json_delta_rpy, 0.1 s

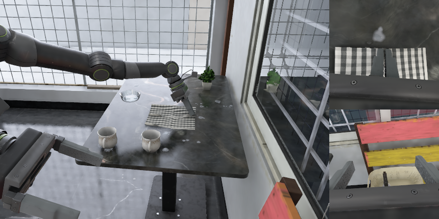R 547 -270 990, 93 0 -38, 0 -100 0, 110. L 747 461 726, 49 -24 -84, -16 -97 19, 2. Camera 689 -575 1288, -5 88 -47, 100 6 1

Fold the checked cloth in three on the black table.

{"left": {"position": {"x": 0.8, "y": 0.6, "z": -0.3}, "grip": 0.24}}
